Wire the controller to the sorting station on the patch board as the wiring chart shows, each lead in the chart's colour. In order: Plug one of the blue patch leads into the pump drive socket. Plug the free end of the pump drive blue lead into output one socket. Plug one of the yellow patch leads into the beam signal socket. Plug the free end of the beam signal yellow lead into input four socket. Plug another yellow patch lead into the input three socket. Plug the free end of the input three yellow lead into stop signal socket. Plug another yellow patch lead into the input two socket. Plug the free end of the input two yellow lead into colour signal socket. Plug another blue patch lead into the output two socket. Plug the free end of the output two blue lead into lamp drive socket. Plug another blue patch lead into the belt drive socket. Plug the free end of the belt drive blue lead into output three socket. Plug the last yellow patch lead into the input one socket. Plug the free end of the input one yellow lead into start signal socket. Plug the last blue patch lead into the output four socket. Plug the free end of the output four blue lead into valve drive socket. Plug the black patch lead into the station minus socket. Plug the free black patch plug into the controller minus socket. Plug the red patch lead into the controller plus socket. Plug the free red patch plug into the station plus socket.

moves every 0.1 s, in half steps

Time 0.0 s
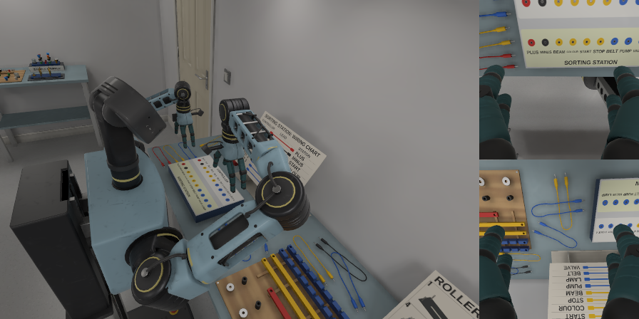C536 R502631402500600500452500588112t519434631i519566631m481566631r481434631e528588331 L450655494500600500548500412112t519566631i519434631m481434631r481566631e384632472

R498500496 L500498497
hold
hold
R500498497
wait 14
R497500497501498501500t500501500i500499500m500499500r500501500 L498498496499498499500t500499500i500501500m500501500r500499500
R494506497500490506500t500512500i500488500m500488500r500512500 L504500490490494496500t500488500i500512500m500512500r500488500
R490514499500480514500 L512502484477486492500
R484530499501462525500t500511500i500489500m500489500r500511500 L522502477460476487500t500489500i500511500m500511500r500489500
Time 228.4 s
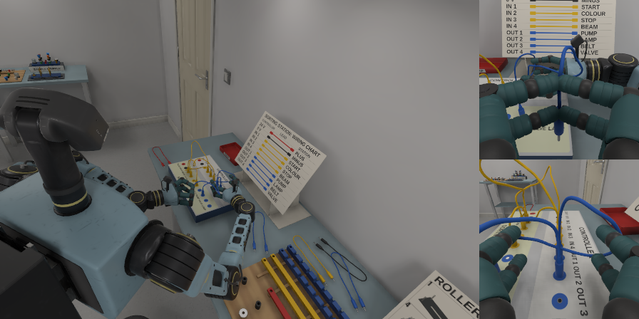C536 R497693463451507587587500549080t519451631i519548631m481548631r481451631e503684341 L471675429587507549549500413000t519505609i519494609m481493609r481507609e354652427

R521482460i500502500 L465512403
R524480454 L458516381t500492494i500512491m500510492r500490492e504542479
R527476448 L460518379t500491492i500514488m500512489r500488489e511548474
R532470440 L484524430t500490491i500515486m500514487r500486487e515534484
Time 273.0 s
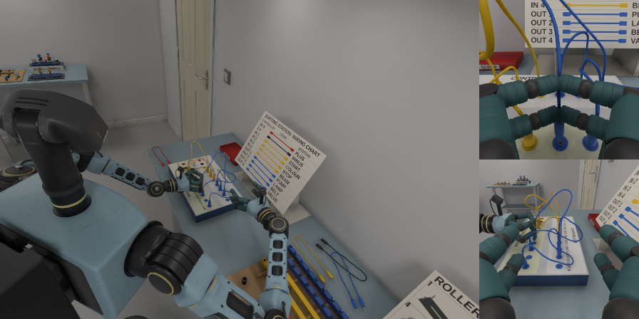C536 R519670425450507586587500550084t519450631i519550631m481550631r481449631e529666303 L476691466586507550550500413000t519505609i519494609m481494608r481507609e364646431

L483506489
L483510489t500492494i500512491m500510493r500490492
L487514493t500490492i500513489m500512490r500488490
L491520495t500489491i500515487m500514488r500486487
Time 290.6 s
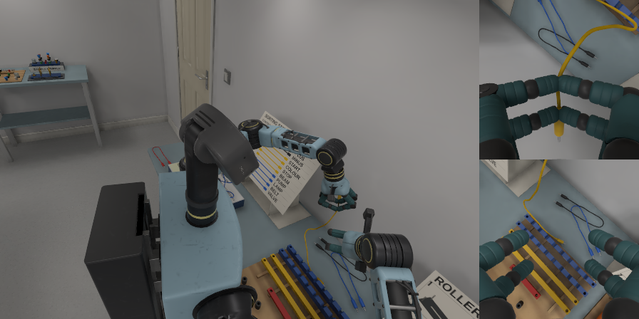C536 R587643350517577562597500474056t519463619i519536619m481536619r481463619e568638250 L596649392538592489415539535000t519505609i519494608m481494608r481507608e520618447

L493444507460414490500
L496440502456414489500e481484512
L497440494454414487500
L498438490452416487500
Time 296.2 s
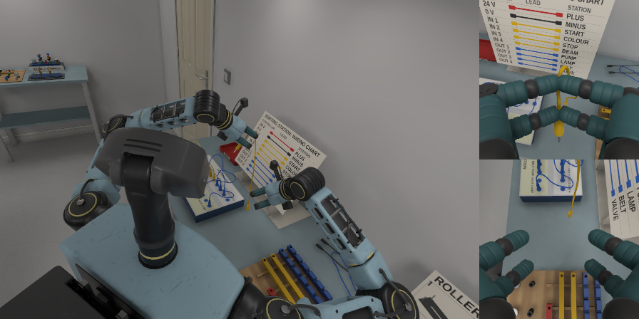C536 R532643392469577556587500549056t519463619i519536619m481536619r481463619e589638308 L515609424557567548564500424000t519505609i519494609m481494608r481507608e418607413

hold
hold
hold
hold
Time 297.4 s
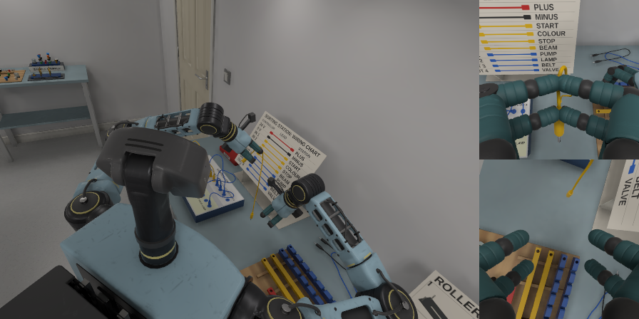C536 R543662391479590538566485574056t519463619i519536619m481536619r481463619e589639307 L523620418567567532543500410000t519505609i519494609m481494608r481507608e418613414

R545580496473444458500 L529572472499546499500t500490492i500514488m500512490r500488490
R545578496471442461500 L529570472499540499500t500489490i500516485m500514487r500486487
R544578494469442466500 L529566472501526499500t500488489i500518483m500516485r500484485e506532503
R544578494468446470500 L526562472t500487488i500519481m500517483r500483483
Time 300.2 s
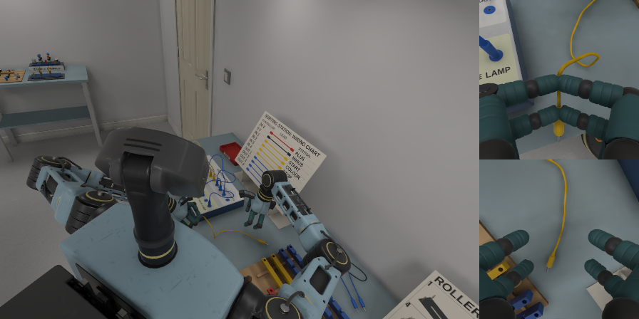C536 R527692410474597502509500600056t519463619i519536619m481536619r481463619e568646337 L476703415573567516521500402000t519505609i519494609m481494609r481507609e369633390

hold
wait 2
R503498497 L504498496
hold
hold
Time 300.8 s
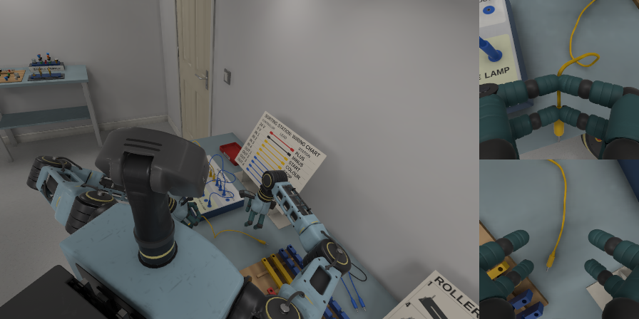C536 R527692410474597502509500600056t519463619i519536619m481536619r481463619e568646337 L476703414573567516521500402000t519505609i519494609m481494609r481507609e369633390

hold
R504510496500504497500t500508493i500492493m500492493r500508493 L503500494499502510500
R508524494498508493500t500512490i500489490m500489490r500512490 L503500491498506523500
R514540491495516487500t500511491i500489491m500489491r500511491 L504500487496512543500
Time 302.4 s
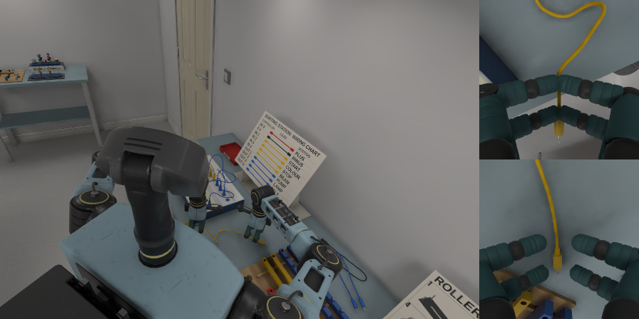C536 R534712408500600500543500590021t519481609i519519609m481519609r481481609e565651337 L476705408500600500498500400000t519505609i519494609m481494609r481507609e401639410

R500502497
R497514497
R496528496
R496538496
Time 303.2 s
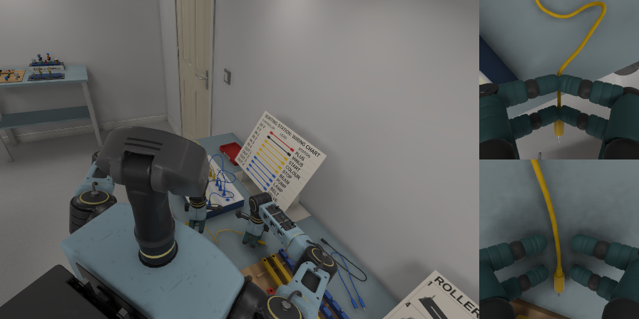C536 R533721407500600500543500590018t519483609i519517609m481517609r481483609e563655337 L476705408500600500498500400000t519505609i519494609m481494609r481507609e401639410

R500508497t500505500i500495500m500495500r500505500
Rt500505500i500495500m500495500r500505500
Rt500505500i500495500m500495500r500505500
R501502499t500505500i500495500m500495500r500505500
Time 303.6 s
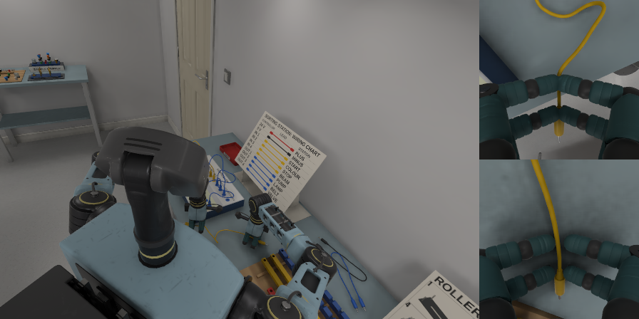C536 R533721407500600500543500590005t519490609i519511609m481511609r481489609e562655337 L476705408500600500498500400000t519505609i519494609m481494609r481507609e401639410

Rt500505500i500495500m500495500r500505500
Rt500505500i500495500m500495500r500505500
Rt500505500i500495500m500501500r500499500
Rt500503498i500496497m500496497r500504497
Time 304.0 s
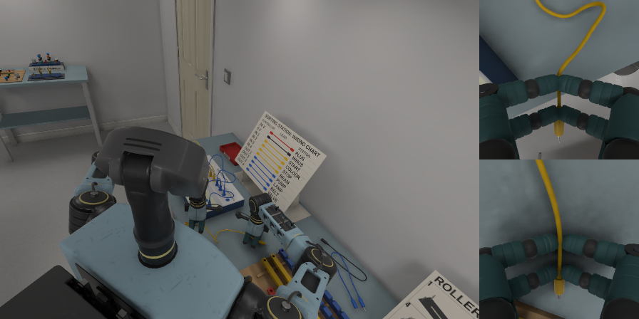C536 R533721407500600500543500590001t519493610i519510610m481510610r481490609e562655337 L476705408500600500498500400000t519505609i519494609m481494609r481507609e401639410

Rt500508493i500487490m500487490r500513490
Rt500513488i500481482m500481483r500519483
Rt500514487i500479480m500480481r500519481
R500498497t500512489i500481483m500483484r500517485
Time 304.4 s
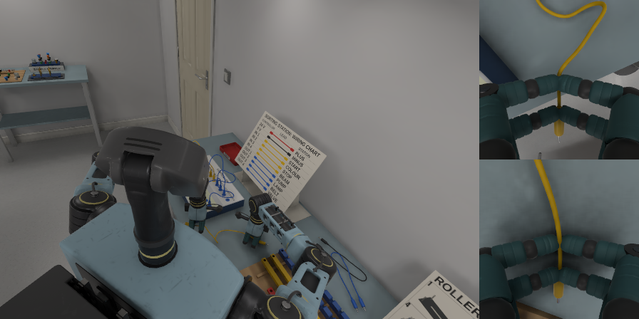C536 R533721407500600500543500590000t519493609i519508608m481506607r481494607e562655337 L476705408500600500498500400000t519505609i519494609m481494609r481507609e401639410

R500494497t500511491i500483486m500486489r500514488
R500486497t500511490m500486488
R500478497t500511491i500484487m500487489r500513488
R500474497t500508494i500488491m500491493r500510492
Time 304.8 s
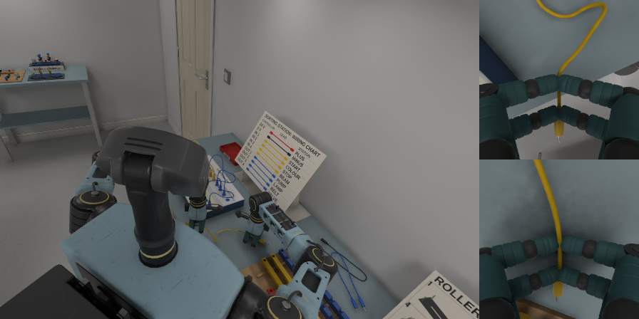C536 R533719407500600500543500590000t519493609i519508608m481506607r481494608e563654337 L476705408500600500498500400000t519505609i519494609m481494609r481507609e401639410

R500474497t500507495i500490493m500493495r500508494
R501482499
hold
R500496497i500488491m500491493r500509492
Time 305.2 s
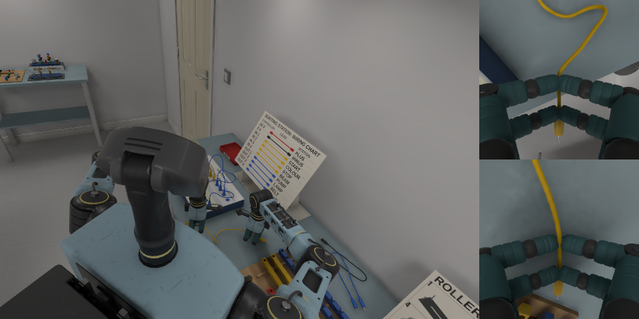C536 R533716407500600500543500590000t519493609i519509609m481506608r481494608e564653337 L476705408500600500498500400000t519505609i519494609m481494609r481507609e401639410

Ri500489493m500492494r500508494
hold
R501496499 L501498499
R501482499e504486504 L503486500501500499500
R501464499 L507470501504500496500
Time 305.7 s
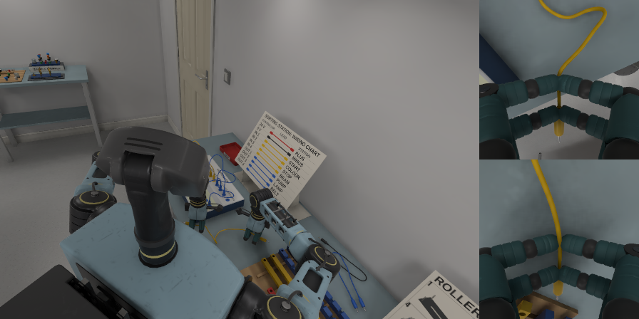C536 R533715407500600500543500590000t519493609i519509609m481506608r481493608e564653337 L477704408501600500498500400000t519505609i519494609m481494609r481507609e401639411

R501432499500502500500 L513444501507498490500
R503404500503506503500 L519420504511496486500
R506380500512520508500t500508494i500488491m500491493r500509492 L524396506514492480500
R511368502522536515500t500509492i500486489m500489491r500511490 L529382508516488474500t500491493i500513489m500511490r500489490
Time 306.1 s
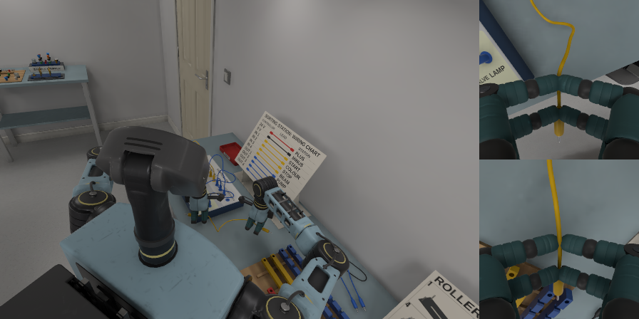C536 R534698408498600505549497587000t519493609i519509609m481506608r481494608e568647337 L480689410511599507501507400000t519505609i519494609m481494609r481507609e399635411

R514364505530554523500t500510491i500485487m500487489r500513488e550474462 L530374509515482470500t500490491i500515487m500513488r500487488
R517364508538564527500t500512490i500483485m500486487r500515487e551476455 L531374508513478466500t500489490i500516485m500515486r500485486
R520368508542570531500t500513489i500482483m500484485r500516485e548482452 L534374510512476461500t500488489i500518483m500516484r500484484
R520372508545572531500t500514488i500480481m500483483r500518483e541488454 L539376512509474456500t500487488i500519481m500518482r500482482
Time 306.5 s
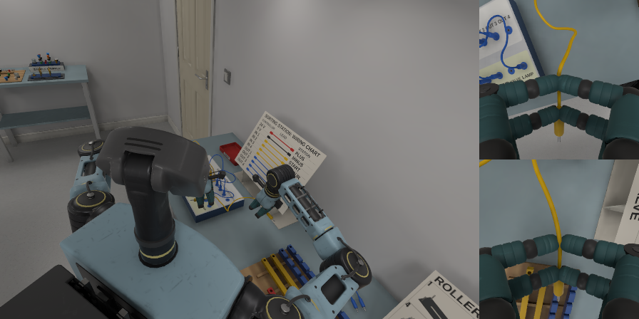C536 R537674410488595530579490560000t519493609i519508608m481506608r481494608e577643330 L486667412530594518517514402000t519504609i519494609m481494609r481507609e396629410

R517374508545572531500e533490459 L546380516506472453500t500486487i500520480m500518481r500481481
R516372509542570531500e523484472 L556388520501472452500
R516380509536560526500i500483484m500482483 L561404522499474455500
R514394508529548522500 L559424522496478461500
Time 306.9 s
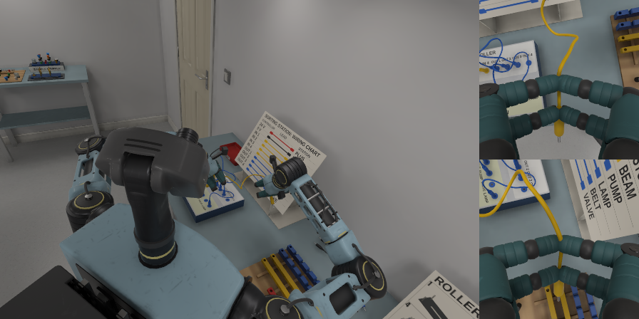C536 R539654412490583554596495526000t519495608i519506607m481506608r481494608e582640324 L495650415548584525534508406000t519504609i519495609m481494609r481507609e396625410

R510418507522534515500 L549446518495484470500e521492506
R506440505513522510500 L536464512497488480500e516494507
R503464503t500512490i500484485m500483484r500517484 L521480506498494487500e511492502
R500482500504504501500t500509492i500487489m500486488r500514488 L510490501500496494500e503500503
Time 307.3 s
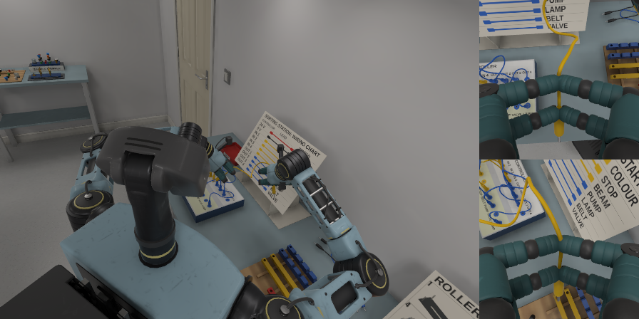C536 R541642414494577563600500509000t519495608i519506607m481506608r481494608e582637324 L503642418558577527542500409000t519504609i519494609m481494609r481507609e399624411

Rt500507495i500491493m500490492r500510492 L501496499
Rt500506496i500492495m500492494r500509494
Ri500492494
R500500497
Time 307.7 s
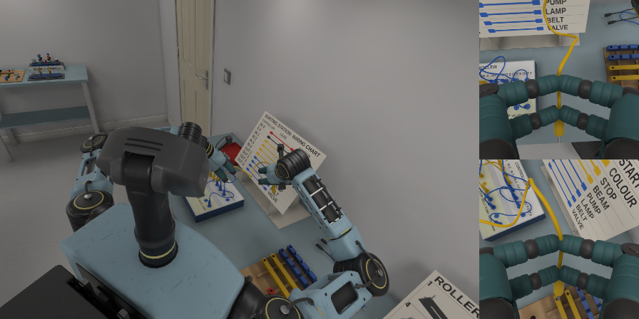C536 R541642414494576564600500509000t519494609i519506608m481506608r481494608e582637324 L503642418558577528543500410000t519504609i519494609m481494609r481507609e399624411

hold
hold
Rm500491493
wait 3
B499504498
B499509495
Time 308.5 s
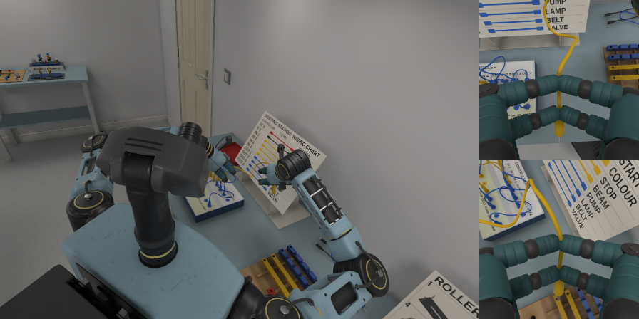C536 R541642414494576564600500509000t519494609i519506608m481506608r481494608e582637324 L503642418558577528543501410000t519504609i519494609m481494609r481507609e399624412

L496500499 B498514491
B498519488
B497524485
B496528483
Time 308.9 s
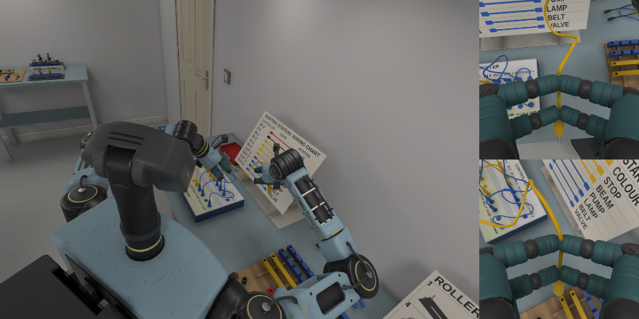C536 R537642414497576564600500505000t519494609i519506608m481506608r481494608e575637323 L499642420559577525539500408000t519504609i519494609m481494609r481507609e395624417

B495532480
B495537477
B495542474
B495546472
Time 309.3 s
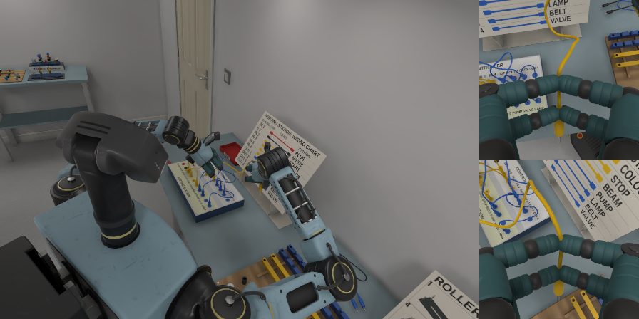C536 R529642415501576565600500498000t519494609i519506608m481506608r481494608e562637322 L492642424561577521533501405000t519504609i519494609m481494609r481507609e389624427

B494549470
B494553467
B494556465
B494559463
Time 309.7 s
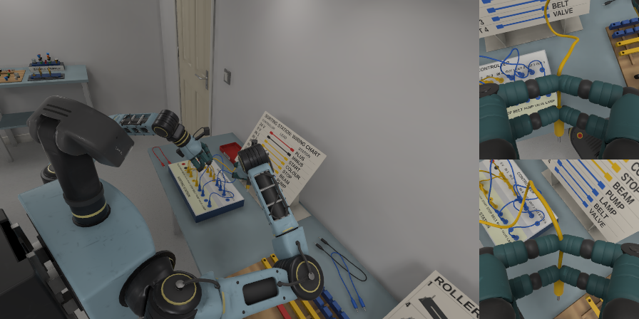C536 R519642418508576564599500488000t519494609i519506608m481506608r481494608e543637322 L483642430562577515523500403000t519504609i519494609m481494609r481507609e381624443

B493562462
B493565460
B492567459
B492568458
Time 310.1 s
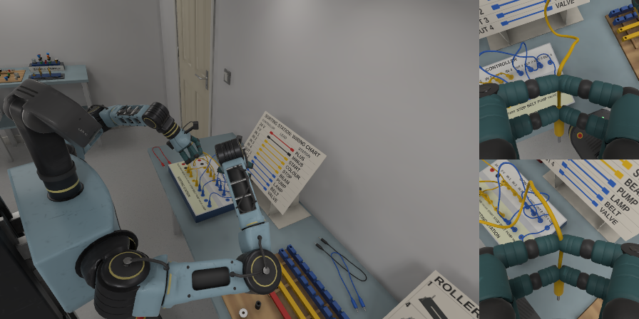C536 R507642423515576563597500476000t519494609i519506608m481506608r481494608e520637324 L473642439564577508511500401000t519504609i519495609m481494609r481507609e373624463

B493570457
B493571456
B492572456
Rr500509493 B492572456
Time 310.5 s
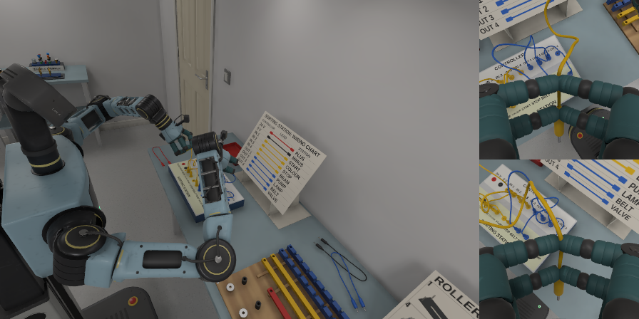C536 R495642429523576560593500464000t519494609i519506608m481506608r481494608e495637329 L463642450564577499498500400000t519504609i519495609m481494609r481507609e367624487

B493572455
B493572455
B492572456
B492571457
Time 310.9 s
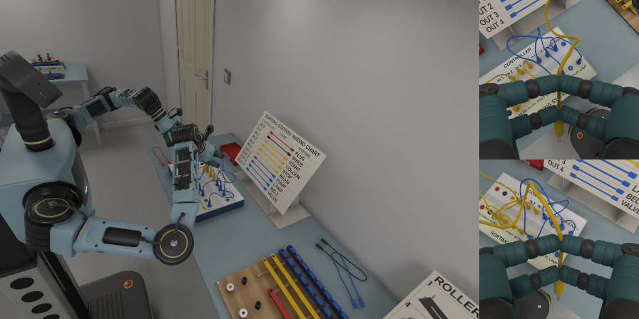C536 R484642437531576557588500452000t519494609i519506608m481506608r481494608e471637338 L454642462564577491485500401000t519504609i519495609m481494609r481507609e364624511

B493569457
B493568458
B493566459
B493563461
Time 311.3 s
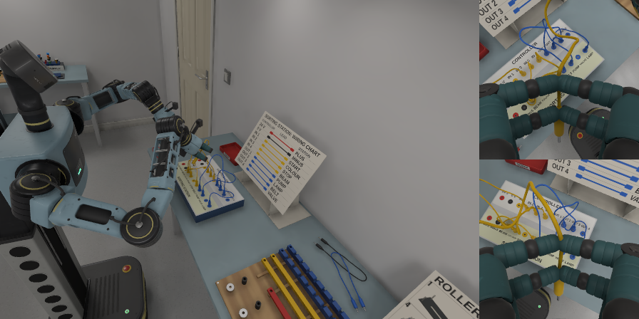C536 R474642446538576552581500442000t519494609i519506608m481506608r481494608e449637350 L448642474562577483473500404000t519504609i519495609m481494609r481507609e365624534

B493560463
B493558464
B494555466
B494552468
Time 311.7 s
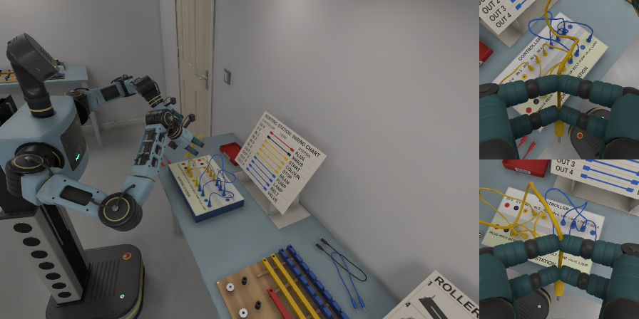C536 R467642453543576549576500434000t519494609i519506608m481506608r481494608e431637361 L444642484560577477464500407000t519504609i519495609m481494609r481507609e368624554

B494548471
B495544473
B495539475
B496535478
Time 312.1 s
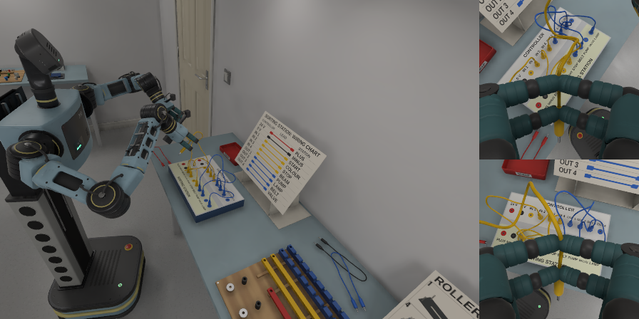C536 R462642461547576544569500428000t519494609i519506608m481506608r481494608e419637372 L442642494558577472456500410000t519504609i519495609m481494609r481507609e371624569

B496531481
B497526484
B497521487
B498517490
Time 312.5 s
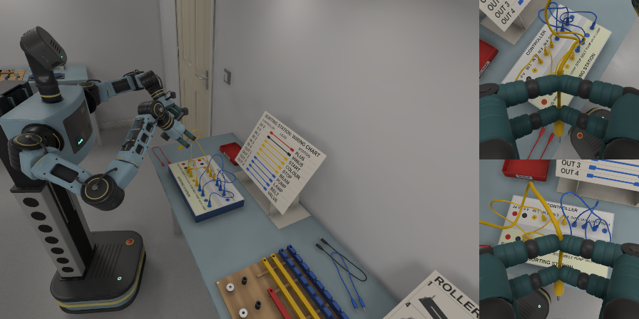C536 R459642466549576542566500425000t519494609i519506608m481506608r481494608e412637378 L441642499557577469452500412000t519504609i519495609m481494609r481507609e374624578

B498512492
B499507495
hold
hold
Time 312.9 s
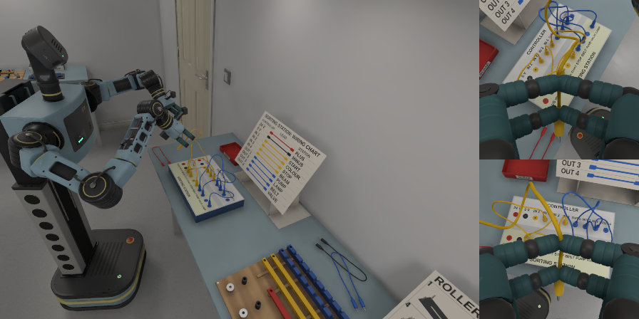C536 R459642466549576542565500424000t519494609i519506608m481506608r481494608e409637380 L440642500556577469451500413000t519504609i519495609m481494609r481507609e375624580

hold
hold
hold
R494504500503500497500 L510502512500502503500
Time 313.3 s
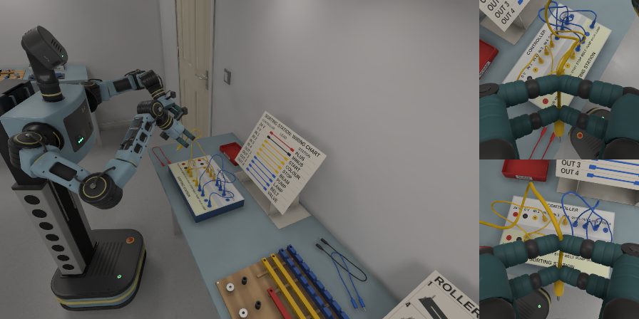C536 R459642466549576542565500424000t519494609i519506608m481506608r481494608e410637380 L440642500556577469451500413000t519504609i519495609m481494609r481507609e375624580

R493512502506500497500 L526506525499508507500
R492524500511500494500 L548512542495520511500
R490532502515500490500 L564520558489532514500
R486540503524500484500 L581530574479548508500
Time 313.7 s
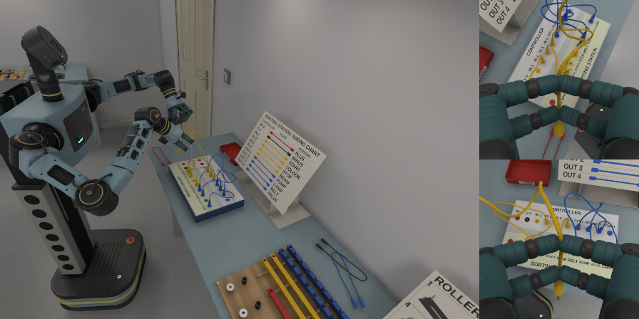C536 R458646467553571547565502424000t519494609i519506608m481506608r481494608e407641377 L449645507545579459440493421000t519504609i519495609m481494609r481506609e373626581

R485546505529502478500 L589542581467560497500
R480550506535504475500 L581566571456564480500t500487489i500519482m500517483r500483483
R480554506537506469500 L568588550449558463500t500487488i500519481m500518482r500482482
R479556508537510466500i500491493 L546610524445544448500t500487487i500520479m500518481r500482481
